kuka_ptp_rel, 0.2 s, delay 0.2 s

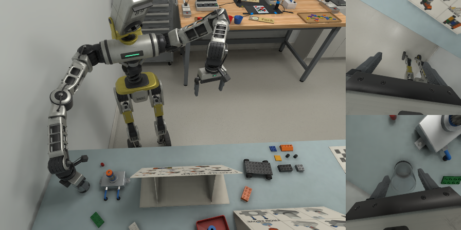R joints 84 30 -111 30 -71 73 42, 592 -378 56, 0 0 -100, 68 73 0, 76. L joints -39 132 49 91 121 -91 31, 446 300 344, 0 0 -100, 0 -100 0, 110. Torso joints 487. Base. Camera 1025 -32 958, -61 17 -77, 28 96 -1

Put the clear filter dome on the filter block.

R: PTP_REL {A1 -0.53, A2 -0.48, A3 0.14, A4 -0.97, A5 0.12, A6 -0.15, A7 -0.46}
